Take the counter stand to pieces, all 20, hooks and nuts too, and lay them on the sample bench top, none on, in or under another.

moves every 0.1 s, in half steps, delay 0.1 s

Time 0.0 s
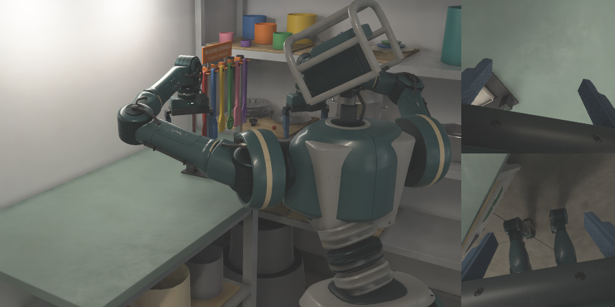C519 R556624647500600500596500529110e629589647 L470626638500600499404500470110e442593572

hold
R500496500 L500496500
R500488500e500488500 L500488500e500488500
R500476500e500476500 L500476500e500476500
R500464500e500464500 L500464500e500464500
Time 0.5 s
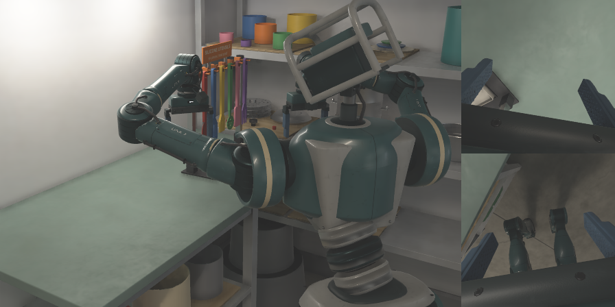C519 R556621647500600500596500529110e629586647 L470623638501600499404500470110e442590572

R500456500e500458500 L500456500e500458500
R500446500e498450500 L502446500e502452502
R500446500e498450500 L500446500e502450502
R500448500e498452500 L500450500e500452500
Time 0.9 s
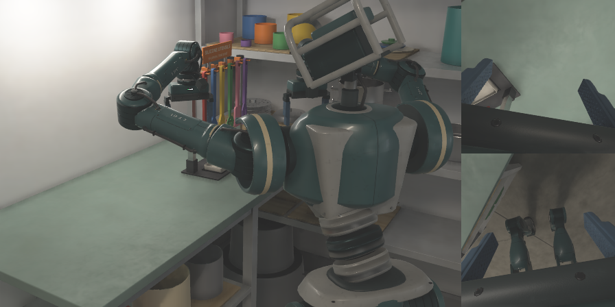C519 R556612647500600500596500529110e629579647 L470614638501600499404500470110e442583572

R500454500e500454500 L500454500e500454500
R500456500e500454500 L500456500e500454500
R500456500e500454500 L500456500e500454500
R500456500e500454500 L500456500e500454500
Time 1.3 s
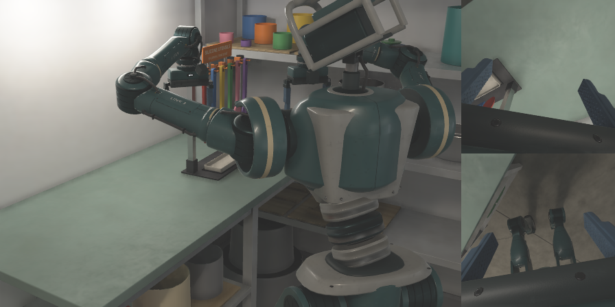C519 R556602647500600500596500529110e629569647 L470604638500600499404500470110e442573572

R500456500e500456500 L500456500e500456500
R500456500e500456500 L500456500e500456500
R500454500e500456500 L500454500e500456500
R500456500e500456500 L500456500e500456500
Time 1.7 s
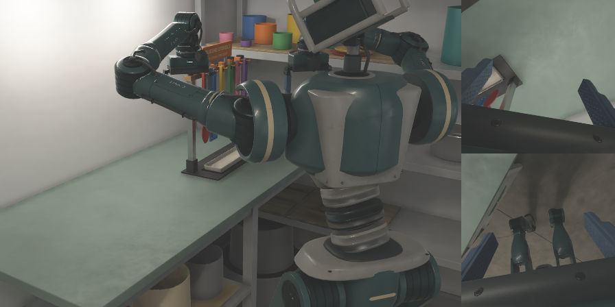C519 R556593647500600500596500529110e629560647 L470595638501600499404500470110e442564572

R500458500e500456500 L500458500e500456500
R500458500e500456500 L500458500e500456500
R500458500e500456500 L500458500e500456500
R500460500e500458500 L500460500e500458500
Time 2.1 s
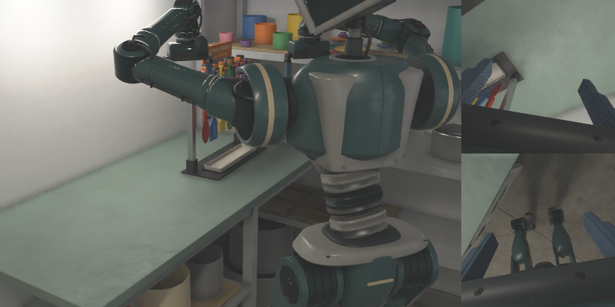C519 R556584647500600500596500529110e629551647 L470586638501600499404500470110e442555572

R500468500e502462500 L500468500e498462498
R500478500e502472502 L500478500e498472498
R500490500
L500498500
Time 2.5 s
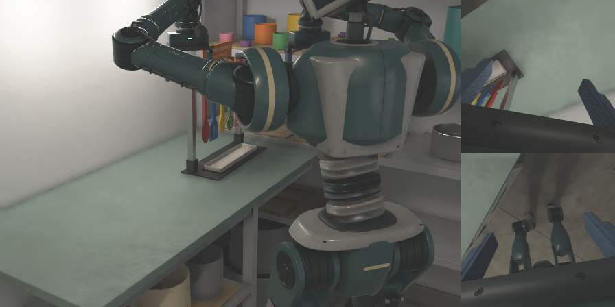C519 R556578647500600501596500529110e629543647 L470580638500600499404500470110e442547572

hold
hold
hold
hold
B502498506
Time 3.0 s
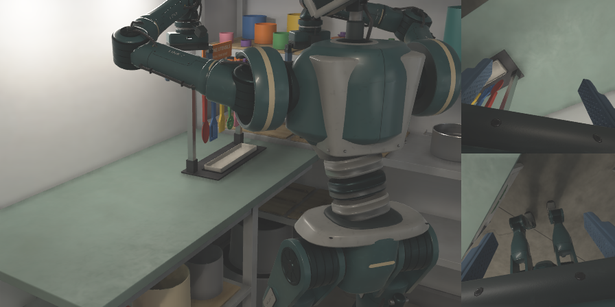C519 R556578647500600500596500529110e629543647 L470580638501600499404500470110e442547572

B506494517
B512489531
B517484543
B521480554
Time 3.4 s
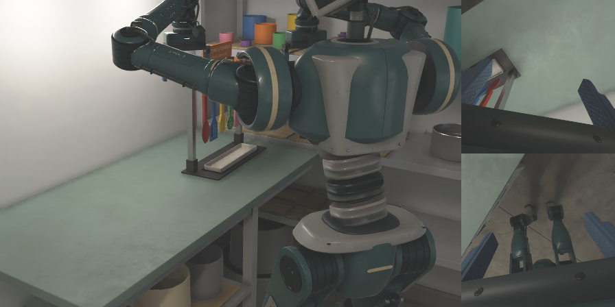C519 R553578649500600501594500533110e626543652 L467580636501600499406500466110e442547569

B524478564
B527476571
B530474576
B531473579
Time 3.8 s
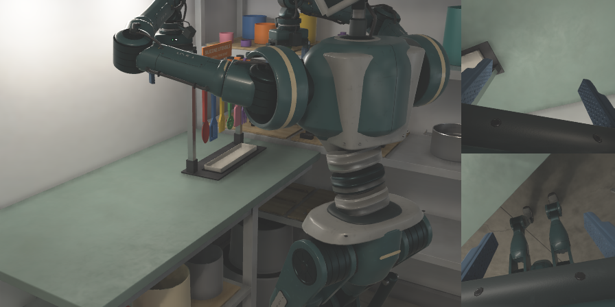C519 R540578657500600501587500549110e611543673 L458580629501600499413500450110e445547558

B531472581
B531473580
B529474576
B527476570
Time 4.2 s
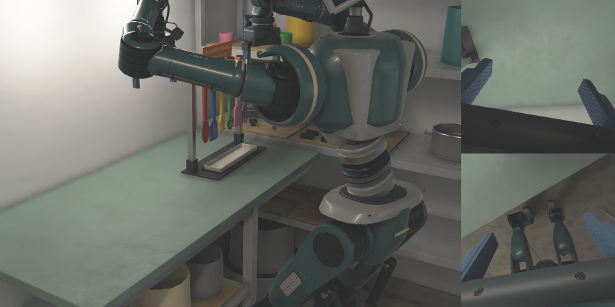C519 R519578664500600500571500570110e580543699 L446580616501600500429500430110e453547543

B524478563
B521481554
B516485543
B511489531
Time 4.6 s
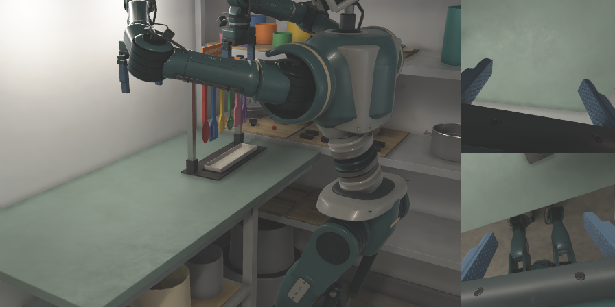C519 R504578665500600500558500581110e560543710 L441580606501600500442500418110e459547535

B507494519
hold
hold
hold
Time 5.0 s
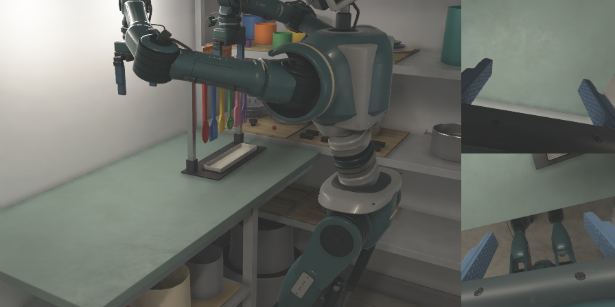C519 R499578665500600500554500584110e555543712 L439580602501600500446500416110e461547534

hold
hold
hold
R500508502492508503460 L502508502507494492460
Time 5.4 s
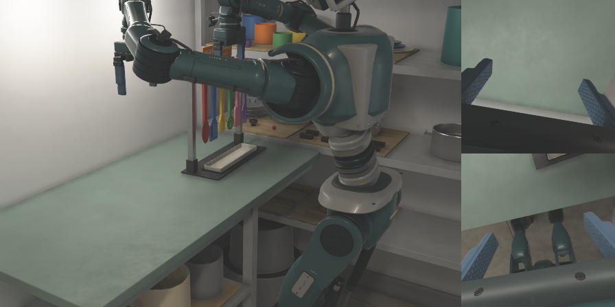C519 R500578665500600500554500584110e555543712 L439580602501600500446500416110e461547534

R502516504483516507460 L504516504513486485460
R502526506475522508460 L503526508518480479460
R502532506473524510460 L501530514520478477460
R501540510471526510460 L501536518522476476460
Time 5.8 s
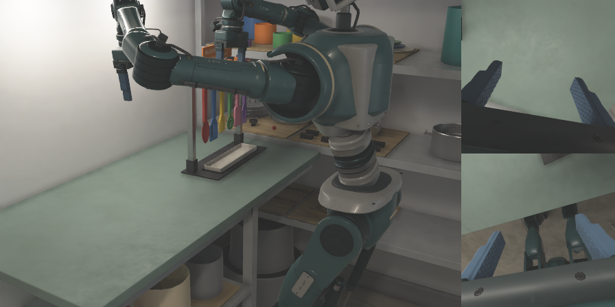C519 R500582666495599488563513576086e559547716 L440584604511599510456514411083e461550532

R501544512471526510461 L501540520522476476463
R501550512471526512500 L498542526522478476500
R501554514471526512500 L496542532522476476500
R501560516471526512500 L495546536522476476500
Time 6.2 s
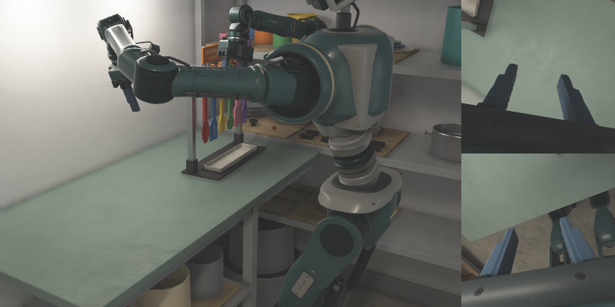C519 R500593669481593468575535556045e573560723 L440593609527592530479536409043e461558528

R499564518471526512500 L495548542522476476500
R497568518471526512500 L494548548522476476500
R495572520471526512500 L494546554522476478500
R492574523471526512500e558540502 L496546558522476478500
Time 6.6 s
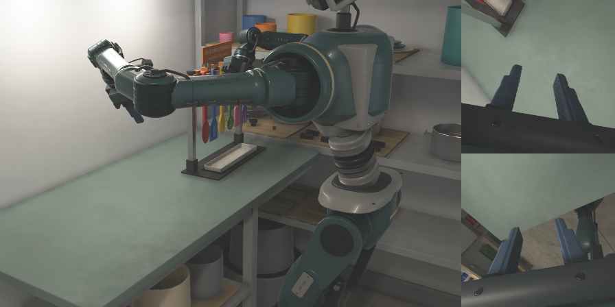C519 R499605672468584456580549535042e584568726 L439602618534582546499550413042e460564529

R488576527473524512500 L497546562520474477500
R482576529473524512500 L499546564520474475500
R480576529471524512500 L501544568520474477500e499536520
R480574531471526514500 L505542573520472477500e501538520
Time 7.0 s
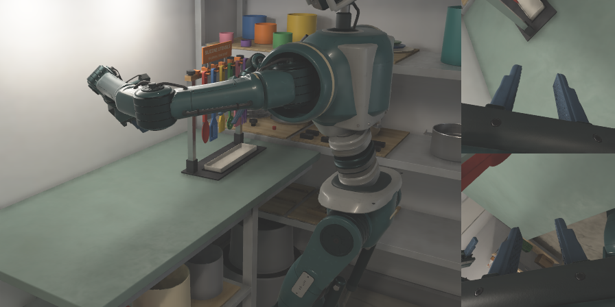C519 R496621677453570447579560510042e594577726 L438611631537568564524559423042e460572532

R480570529473526514500 L509538575520472479500e500536522
R484564525475528514500 L514534575520470479500
R489558517475530514500 L522530578518470479500
R493548512477532514500 L532526577516468479500
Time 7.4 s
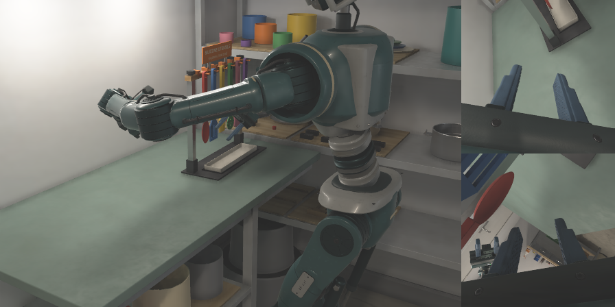C519 R492635683436554445572567482042e599587723 L441619646531553579548563439042e460579537

R496538504481532513500 L537522575513468481500
R496524496483534511500 L545516571511466481500
R495512492485534511500 L549512566509466483500
R494504494489530509500 L546506552507470488500
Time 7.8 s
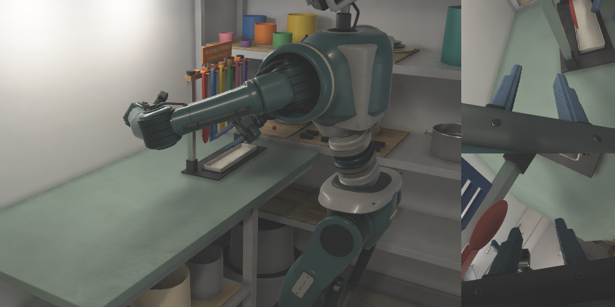C519 R491642683420540455559569457042e605595720 L449624661518542589569559458042e460586541

R492498493492524505500 L539502537505476492500
R492494493494520504500 L538500531505480492500
R494492496494522506500 L544500529505480490500
R498490500491526507500 L546504529505474490500e488388587
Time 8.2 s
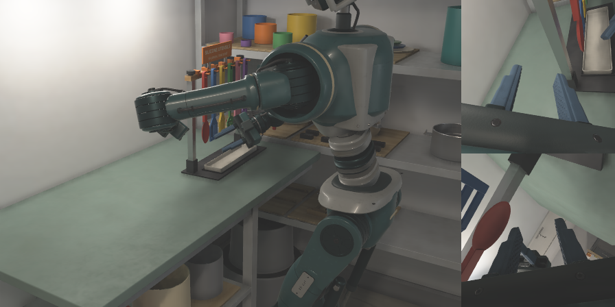C519 R489641682412534468547568444042e605594720 L457624669505538592579555473042e458578547

R502490506491530507500e498496502 L544508527505468490500e501414592
R505494514489532509500e504508496 L544520525507464490500e508466583
R510498525489536511500e513518493 L544524523511464491500e509518567
R515502537487536513500 L543526521515464491500e512550555
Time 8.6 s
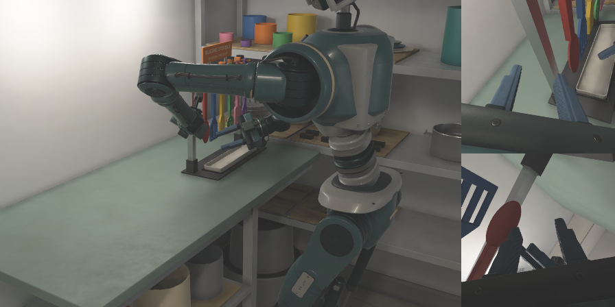C519 R490640684405527486529566430042e604593721 L467626675487534593586551494042e457562564

R521508546487536513500 L539530517515464489500e514564549
R526514560487536515500 L531530516517464489500
R531520570487534515500 L525534516519464491500
R536526583487534517500 L519534515521466491500
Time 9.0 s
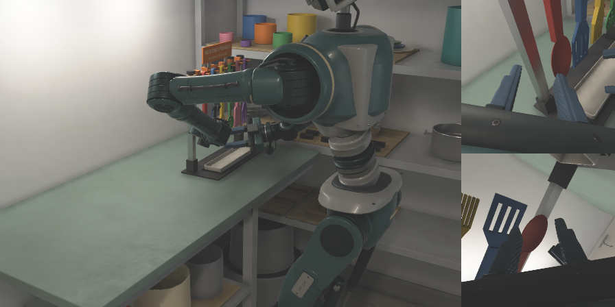C519 R494642694402517509503560420042e608598718 L475633679465525590587543522042e460574575

R541532593487532519500 L513536513521466491500
R545532600484530523500 L507536511523466492500
R546530606482526525500 L505536508523466492500
R544526608480524525500 L502536506523468492500
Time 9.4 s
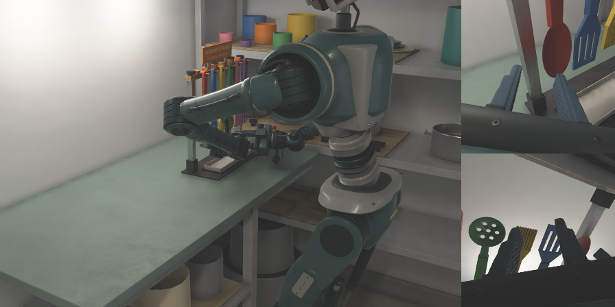C519 R503648714405505530477550416042e613601715 L477640681445515582581533549042e468591583

R546522610478524524500e502502498 L498534506523468492500
R546514610474522524500 L496532506523468492500
R548510610472520524500 L493530508523468492500
R546506608468514520500 L495528508523468492500
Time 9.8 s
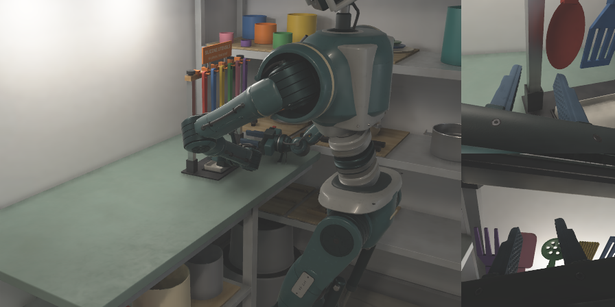C519 R512652737411495544456529415042e615601715 L477647683428506569569518570042e479605589

R541504603467510516500 L497524510523468494500
R519500590467502510500 L499518512521472493500
R499496572470496504500 L499514512517476493500
R491494543480496501500 L500508506510486495500
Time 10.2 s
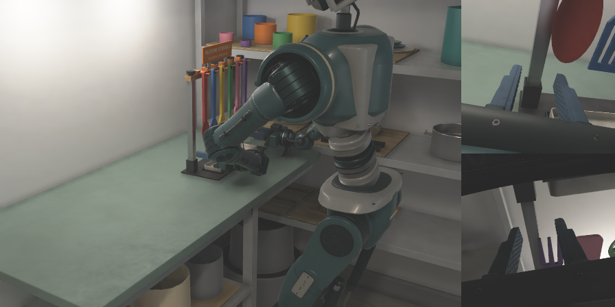C519 R519652757413497549451505413042e616599716 L476652685415500552552503585042e493613597

hold
L500500500500500500500
R500500500
hold
R498500502 L498502502
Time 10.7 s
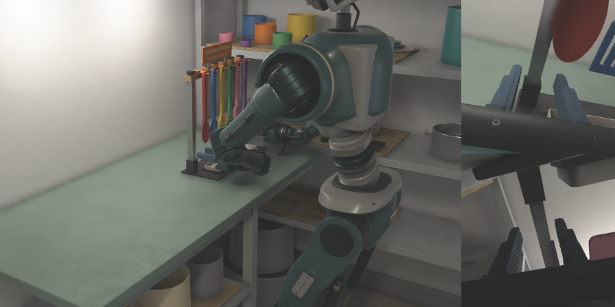C519 R518652761412500548452500412042e615597717 L476652685412500548548500588042e498615599

R481498507 L485502507
R463496517 L471502514
R448496524 L458502519
R448496526 L454502521500502500500
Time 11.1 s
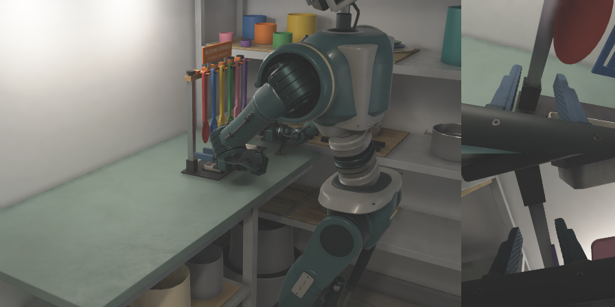C519 R514651762412500548452500412042e612598717 L473653687413500548548500587042e498614600

R460498519 L465502517
R475500512500500500460 L479500512500500500460
R490500505500500500460 L491500507500500500460
R496500504500500500460 L496500502500500500460
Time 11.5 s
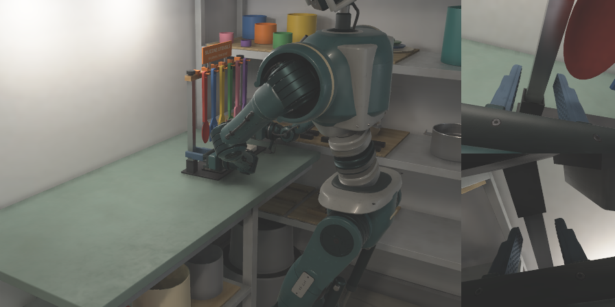C519 R506651767412500548452500412042e606601717 L466653691413500549549500587041e499613602

R498500502500500500467
hold
hold
hold
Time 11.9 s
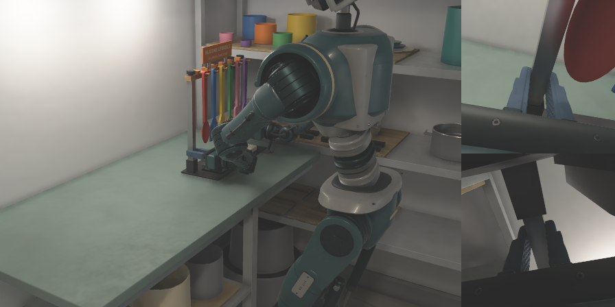C519 R505651767412500548452500412019e605602717 L465653691413500549549500587019e499613602

hold
R496500494 L498498494e490494497
R495498486 L495498486
R490498471 L488498473
R483498453 L479498454500502500500
R475498432500500500500 L471498434
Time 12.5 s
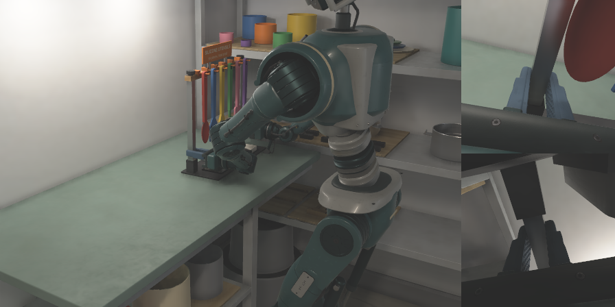C519 R505651766413500549451499413019e606601717 L465653690413500549549500587019e497612601

R466498417e496512494 L460498419
R459498399502500500500e491518491 L449498402
R456498386502500500500 L444498392500500500500
R455498380500500500500 L442496387e430480411
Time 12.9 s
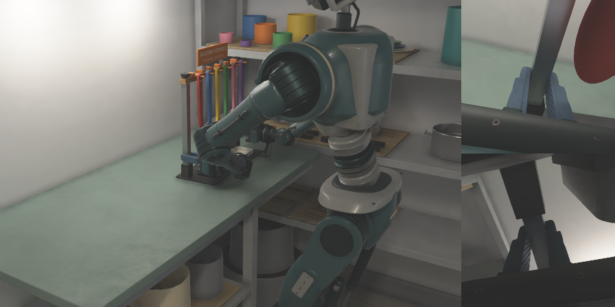C519 R499651751413500550450499413020e605605715 L459653675414501551551500586020e482611585

R455500380500500500500 L442498385e438476411
R451498376502500500500 L441496381502498502500e445474408
R455498378 L442496385502500502500e453474406
R458500385500500500500 L446496390e461470407
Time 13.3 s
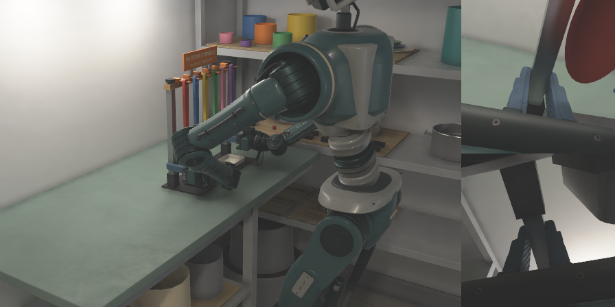C519 R491651732414500551449499414020e602610711 L451653656414501551551500586020e473608572

R460498389500500500500 L450496392500502502500e469470409
R460498389 L450496394e474468412
R462498395502500500500 L451496398e482468418
R465498407502500500500 L457496409e487470429
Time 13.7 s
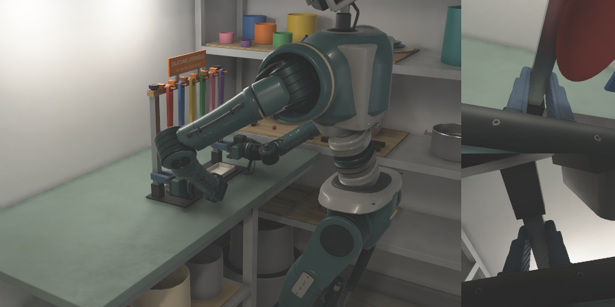C519 R483651708415500552448499415019e593620703 L440653633415501553553500585019e466601551

R470498418 L462496421500500502500
R475498432500500500500 L469496436
R480498444 L474496446
R487498461 L483496463
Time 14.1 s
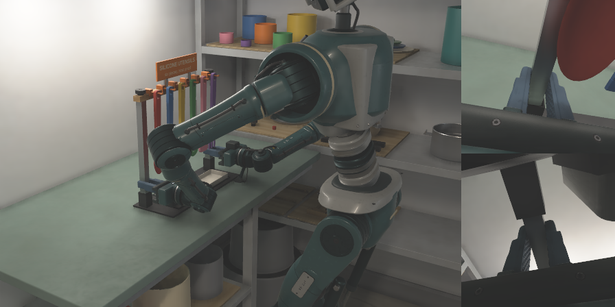C519 R478651695415500553447499415019e588625697 L435653621416501554554500584019e465598542

R492498473500500500525 L488496473502500500525
R495498484
L493498489
hold
